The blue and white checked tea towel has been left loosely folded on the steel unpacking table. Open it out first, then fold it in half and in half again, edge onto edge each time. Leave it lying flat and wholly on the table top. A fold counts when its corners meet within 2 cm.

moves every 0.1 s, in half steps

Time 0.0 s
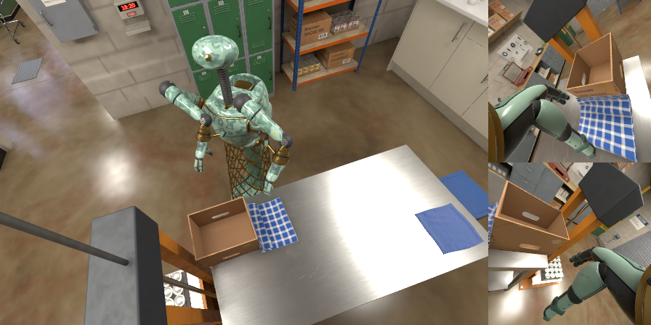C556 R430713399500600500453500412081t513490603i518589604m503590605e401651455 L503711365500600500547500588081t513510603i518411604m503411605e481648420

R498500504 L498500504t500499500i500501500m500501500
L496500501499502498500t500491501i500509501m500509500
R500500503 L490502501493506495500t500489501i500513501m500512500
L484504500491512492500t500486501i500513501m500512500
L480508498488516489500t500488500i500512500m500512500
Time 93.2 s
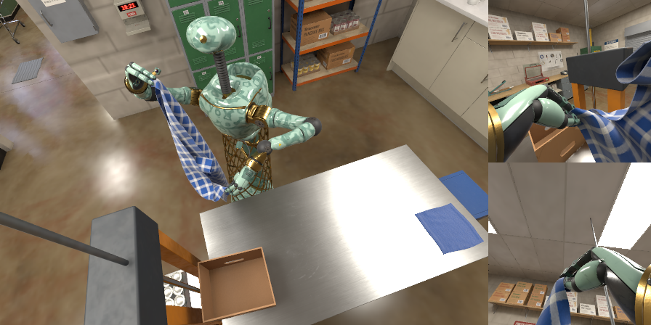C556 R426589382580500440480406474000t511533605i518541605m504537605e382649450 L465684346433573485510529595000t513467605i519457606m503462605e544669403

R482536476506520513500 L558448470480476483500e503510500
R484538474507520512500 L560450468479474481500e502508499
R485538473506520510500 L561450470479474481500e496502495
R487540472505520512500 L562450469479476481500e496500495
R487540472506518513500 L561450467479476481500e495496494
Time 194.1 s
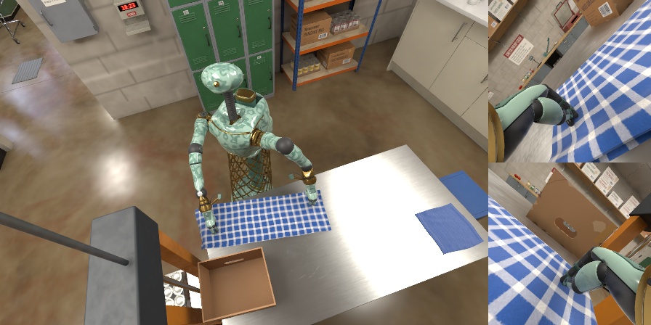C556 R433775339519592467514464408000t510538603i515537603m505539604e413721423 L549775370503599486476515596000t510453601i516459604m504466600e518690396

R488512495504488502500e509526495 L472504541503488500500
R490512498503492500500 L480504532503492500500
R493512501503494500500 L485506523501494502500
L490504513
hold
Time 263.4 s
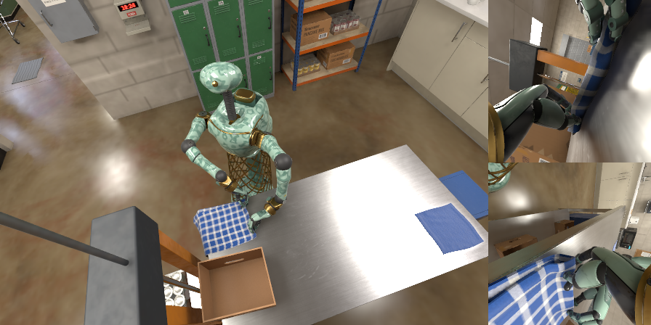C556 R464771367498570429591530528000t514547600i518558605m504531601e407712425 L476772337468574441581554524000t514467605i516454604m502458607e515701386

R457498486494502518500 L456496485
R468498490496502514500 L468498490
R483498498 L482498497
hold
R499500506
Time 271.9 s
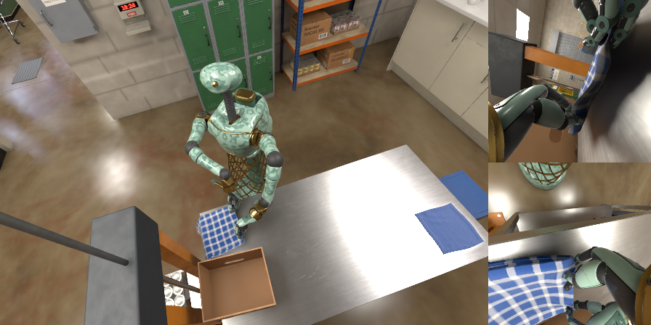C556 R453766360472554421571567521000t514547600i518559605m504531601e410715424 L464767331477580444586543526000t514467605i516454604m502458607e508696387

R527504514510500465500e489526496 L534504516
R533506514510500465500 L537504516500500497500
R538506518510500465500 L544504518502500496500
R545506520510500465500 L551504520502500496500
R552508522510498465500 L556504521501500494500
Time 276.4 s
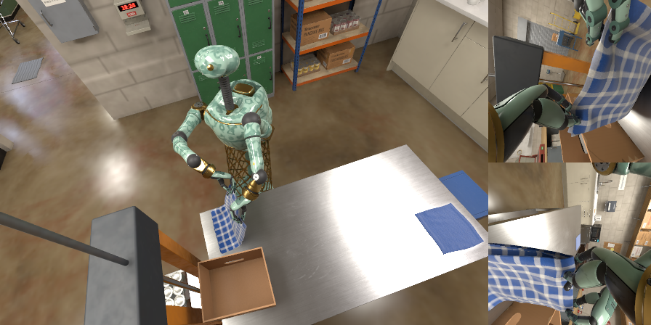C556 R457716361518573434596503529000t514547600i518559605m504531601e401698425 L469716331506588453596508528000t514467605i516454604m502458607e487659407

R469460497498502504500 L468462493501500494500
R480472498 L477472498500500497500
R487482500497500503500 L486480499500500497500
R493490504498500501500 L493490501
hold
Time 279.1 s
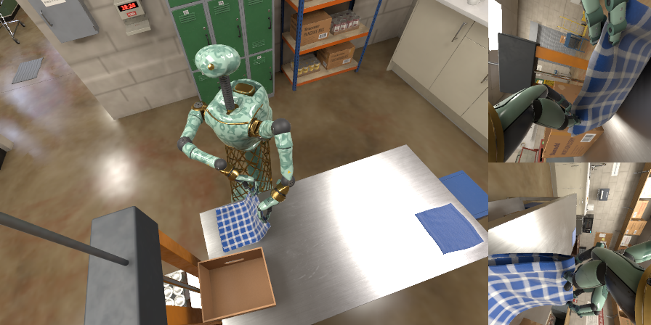C556 R483742368520569431598489517000t514547600i518559605m504531601e405706424 L495742339495586450593522528000t514467605i516454604m502458607e514664401

R557586528500508487500e539570496 L559584524496500511500e572566468
R551586527498508486500e539594506 L555584519496500511500e587576477
R546578524498508486500 L549576519498500510500
R535568520498508488500 L538568518498500507500
R524556516498506491500 L526552515497500505500
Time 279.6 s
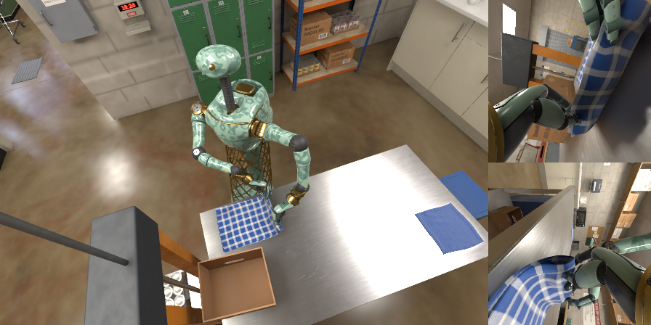C556 R496764373523566428597477510000t514547600i518559605m504531601e414730427 L509763343487584447591532527000t514467605i516454604m502458607e531683395

R516544513498504494500 L517540512498500504500
R510528512499504496500 L512528508500500503500
R508518509 L508516506
hold
hold
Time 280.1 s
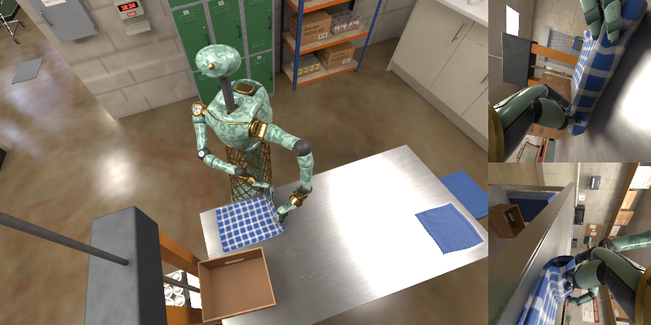C556 R498770374523565428596474508000t514547600i518559605m504531601e419738431 L511769344485583447590534527000t514467605i516454604m502458607e535690394

L498498504
hold
L498498504498500501500
hold
hold
R498498504
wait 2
Rt501510494
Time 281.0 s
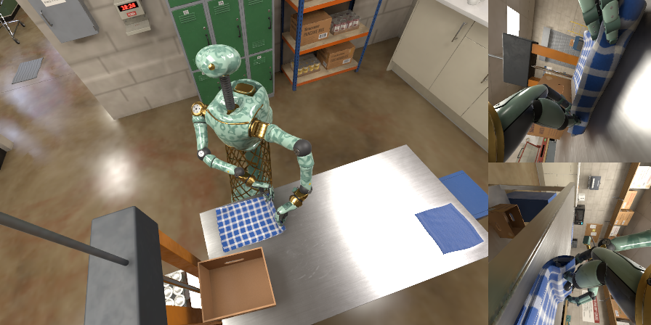C556 R498769374523565428596475508000t514547600i518559605m504531601e419738430 L511769344484583446590534527000t514467605i516454604m502458607e535690394

Rt501501498i499492498m500507502
Rt499483504i499498500m499518505
Rt499472504i500503500m499525504
Rt499472504i500504501m499526504
Rt499478502i500504501m500517501
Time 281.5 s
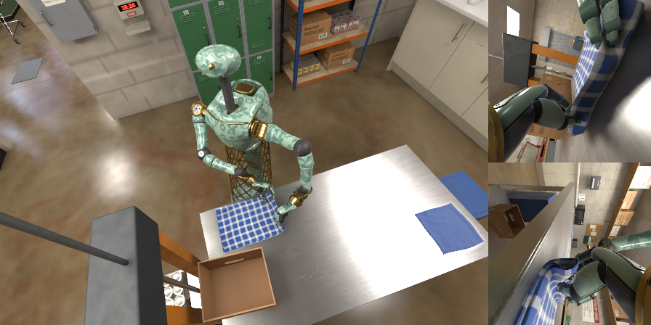C556 R498769374523565428596475508025t513522604i518561605m503557605e419738430 L511769344484583446590534527000t514467605i516454604m502458607e535690394

Rt499491501m500512500
Rt500497500i500501500m500506499
Rt500501500
hold
Ri500499500m500500501
Rm500498501
hold
Rm500498500
hold
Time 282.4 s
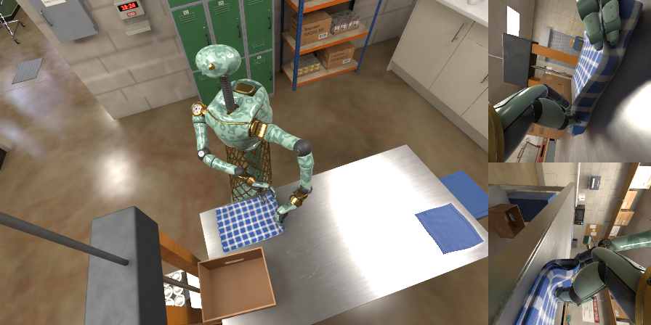C556 R498769374523565428596475508032t513517605i518562606m503562605e419738430 L511769344484583446590534527000t514467605i516454604m502458607e535690394

hold
hold
R499482508i500499499
R499464511 L499500506500500503500
R492456512 L506504508496500511500
R485454510 L514510507494500518500
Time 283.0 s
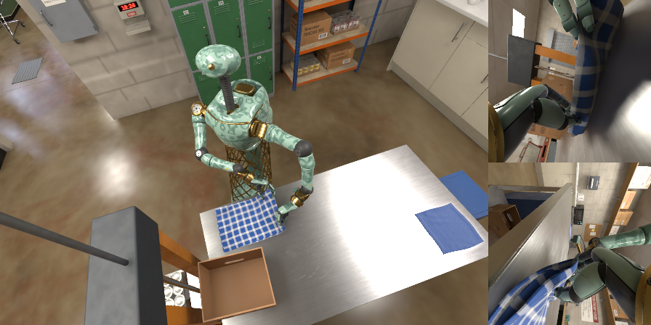C556 R497762375523565428596475508032t513517605i518561605m503562605e416736429 L512769344480581445588540526000t514467605i516454604m502458607e536692394

R485460507 L516512510494500521500
R487470506 L516510510492500522500
R488478505i500501501 L512508508494500518500
R488484505 L509506508496500514500
R491488505 L506502508498500510500
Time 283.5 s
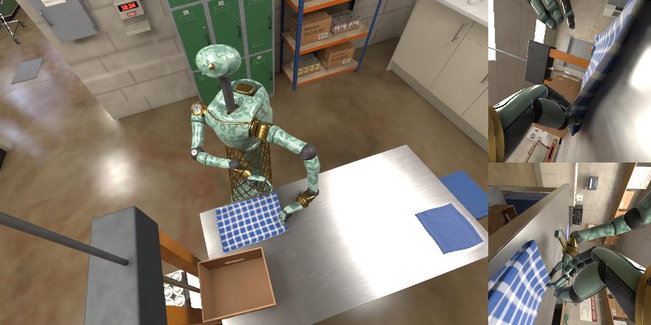C556 R494755376523565428596475508032t513517605i518562605m503562605e412732428 L515772345467574441580555524000t514467605i516454604m502458607e543704398

R495492504 L504500507498500507500
hold
R498500504 L499496506
R498500504
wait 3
L498494507
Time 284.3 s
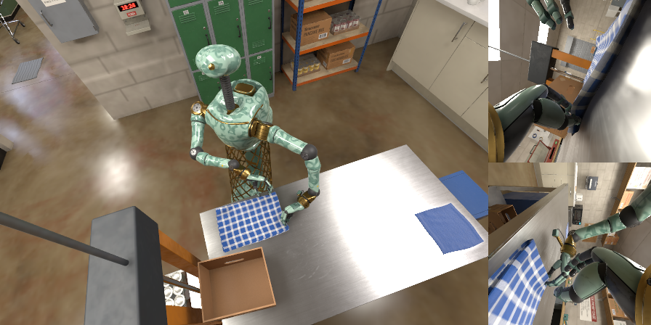C556 R494754375523565428596475508032t513517605i518562606m503562605e411731427 L516773345465573441578557523000t514467605i516454604m502458607e544706399

L499492508
hold
L497494505
hold
hold
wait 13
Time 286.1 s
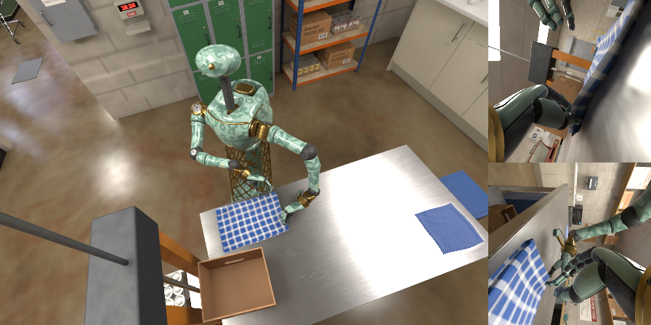C556 R494754375523565428596475508032t513517605i518562606m503562605e411731427 L516772345465573441578557523000t514467605i516454604m502458607e544706399

hold
hold
Lt502475488i501510496m502511494
Lt501487494i501503499m501502497
Lt499503498i501494501m501489500
Lt498512499i500489501m501487499
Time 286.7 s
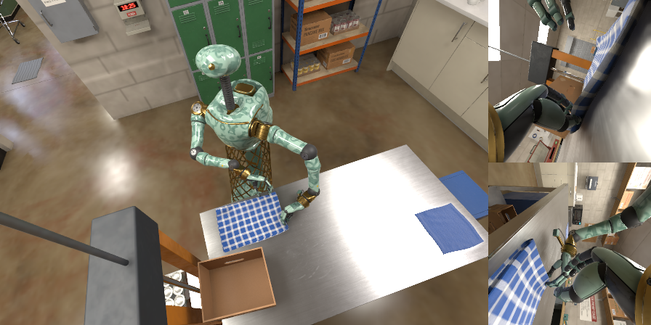C556 R494754375523565428596475508032t513517605i518562606m503562605e411731427 L516772345465573441578557523003t514467604i518450604m503453606e544706399

Lt498514500i500489501m501487499
Lt499511501i500493501m500491499
Lt500504500i500498500m500496499
Lm500499500
Li500501500
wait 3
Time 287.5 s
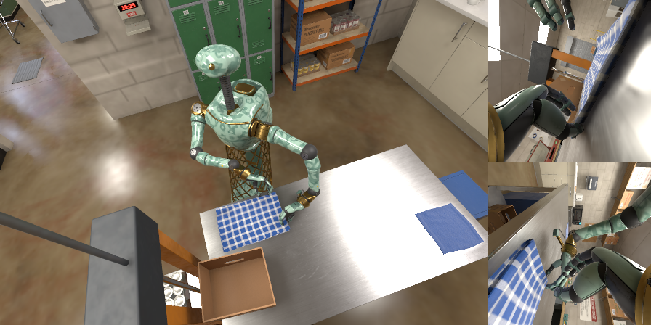C556 R494754375523565428596475508032t513517605i518562606m503562605e411731427 L516772345465573441578557523024t513479604i518443605m504443605e544706399

R480498501 L503488510t500507500i500492500m500492500
R462496498 L510480515t500516500i500484500m500484500
R448496494 L510474518502496499500t500522500i500478500m500482500
R438496492 L510472518504494499500i500484500m500484500
R433496491 L507474518508490501500
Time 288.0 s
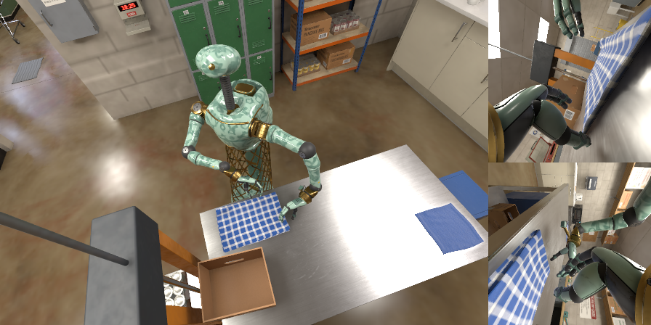C556 R481753373523565428596474508032t513517605i518562606m503562605e402728428 L519767348467574442578556528066t513500604i518420606m503422606e541699397

R431498490498500501500 L503476519511484501500
R435500491 L497480518516478500500t500501500
R442500493500500503500 L493486516518474500500
R445502494 L489488515521474501500
R447504492500500503500 L489488515521474501500
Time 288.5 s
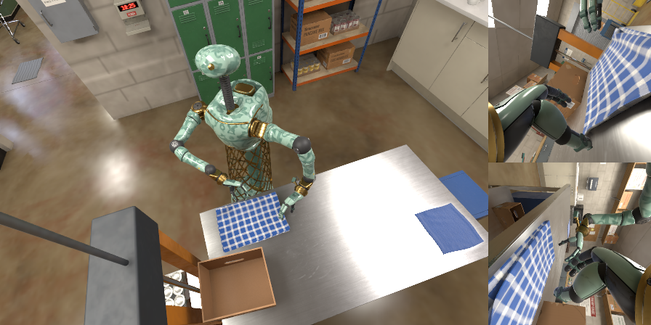C556 R464754370523565427597476509032t513517605i518562606m503562605e390718430 L518763352479584450568549554070t513502604i518419605m503419605e535687395

R447504492500500503500 L487488513521472501500
R445502494500502503500 L487488513521472501500e478464505
R444502495500502503500 L487488513521474501500
R446502495501500504500 L487490513521474501500
R446504495501500504500 L485496513520472499500
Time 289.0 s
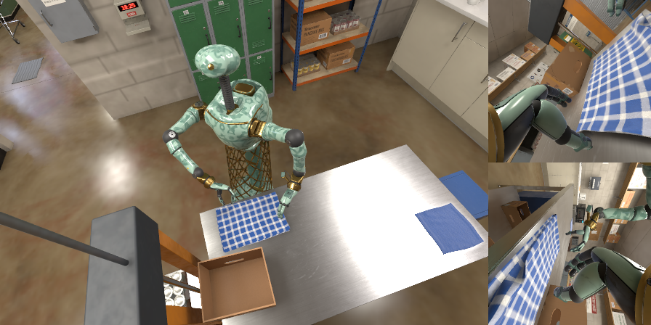C556 R448754366521565427597479508032t513517605i518562606m503562605e388700431 L515761355491593464550535579070t513502604i518419605m503419605e527676396

R445508494 L483500511520472499500
R444512492500500503500e498498501 L479502509521474501500
R445512491e498502501 L476506509521474501500
R445514491500502503500 L476508509521472501500
R445514491 L478508511521472501500
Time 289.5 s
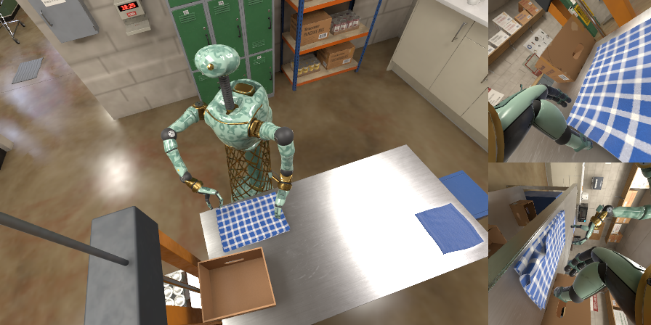C556 R434757363519566427598480508032t513517605i518562606m503562605e388697432 L510762358498598481529519594070t513502604i518419605m503419605e517671395

R445514491500500503500 L479510509521474501500
R447516492 L479512509518476500500
R452516493 L481514508516478500500
R456516495498502501500 L485516507513482500500
R465518495 L491520505508490501500
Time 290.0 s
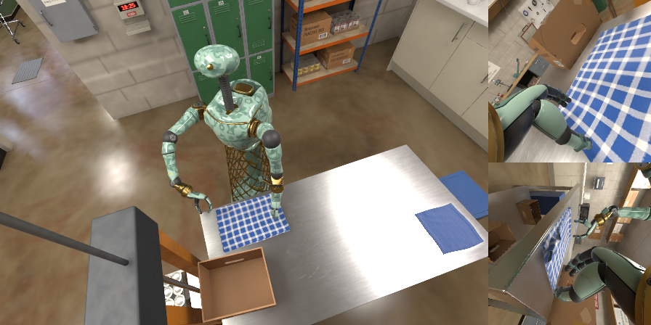C556 R419762360518566427598481508032t513517605i518562606m503562605e387702431 L505767360500600499507501600070t513502604i518419605m503419605e505670393

R472520495500500503500 L497522505503496500500
R480516498 L500518503500498500500
R488512502 L500512503
L500506503500500500500
R497500505
